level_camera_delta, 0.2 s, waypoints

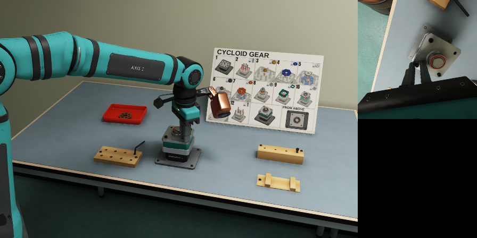R 16 640 1013, 0 100 0, -41 0 91, 14. Camera 749, 0 49 87, 100 1 0

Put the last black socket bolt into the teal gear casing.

R500500500500500500500
